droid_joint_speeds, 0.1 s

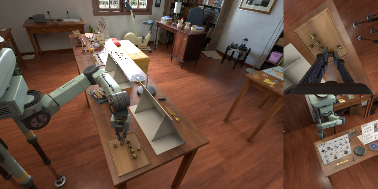R joints -27 105 75 111 -109 -98 33, 598 -228 110, 0 0 -100, -86 50 -1, 14. Torso joints 555. Base. Camera 457 -680 746, 37 71 -60, 90 -42 6

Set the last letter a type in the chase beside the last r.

[-0.42, -0.04, -0.07, 0.20, -0.05, -0.01, -0.50, 0.92, 0.005, 0.000, 0.000, 0.00]
